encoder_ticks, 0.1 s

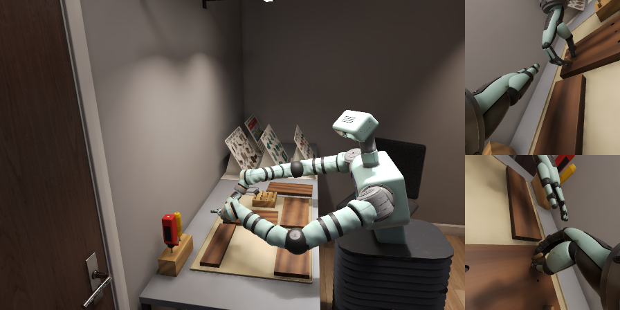R joints 82 33 -54 63 89 -62 13, 693 -38 43, 6 6 -100, 70 71 8, 16, tips 12 25 104, 20 54 106, 6 54 105. L joints 72 38 -39 67 91 -56 -5, 709 95 57, 19 -20 -96, -64 71 -28, 24, tips 47 -87 62, 22 -120 81, 3 -129 86. Torso joints 160. Base. Camera 349 1390 821, 21 -93 -31, -98 -21 -4
2984,2423,1436,2766,3058,1348,2199,16,12,25,104,20,54,106,6,54,105,2864,2477,1605,2812,3082,1407,1994,24,47,-87,62,22,-120,81,3,-129,86,160,0,0,2048

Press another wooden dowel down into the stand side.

2993,2427,1438,2769,3066,1336,2205,16,13,25,104,21,55,106,5,54,105,2864,2477,1605,2813,3082,1408,1994,25,46,-87,62,22,-120,81,3,-129,86,160,0,0,2048
